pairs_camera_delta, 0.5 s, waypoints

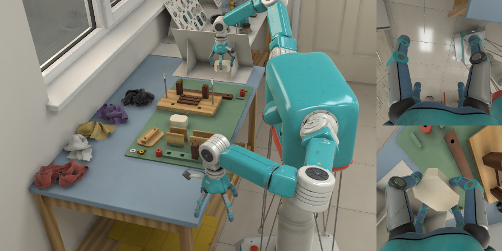R 168 -309 2319, 6 82 57, -99 -3 14, 75, tips 0 -49 123, 33 0 123, 0 39 123, -34 0 123. L 87 242 1412, 6 82 57, -54 -45 71, 126, tips 0 73 123, 73 0 123, 0 -73 123, -73 0 123. Base. Camera 1224, -6 -82 -57

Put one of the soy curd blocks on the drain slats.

R: position x=-67 y=+25 z=-30 rotation rx=-1.7 ry=-26.7 rz=-18.1 grip=-15 thumb thumb_x=+0 thumb_y=+10 thumb_z=-1 index index_x=-10 index_y=+0 index_z=-3 middle middle_x=+0 middle_y=-13 middle_z=-3 ring ring_x=+11 ring_y=+0 ring_z=-3 | L: position x=+0 y=+0 z=+0 | base forward=+0 left=+0 turn_left=+0.0
